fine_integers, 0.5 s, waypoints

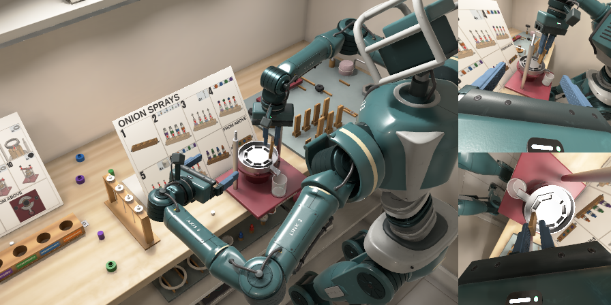R 344 147 162, 3 0 -100, 69 72 2, 19. L 327 362 203, 25 -95 -21, -97 -25 0, 109. Base. Camera -398 887 1057, 58 -46 -67, -64 -77 -3
34392,14711,16212,11642,28865,155,1895,32681,36228,20313,15640,-12103,12692,10853,0,0,0

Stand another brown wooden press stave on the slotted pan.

34022,12972,20130,12375,28599,132,2116,32672,36258,20300,15641,-12102,12691,10853,-4,3,0
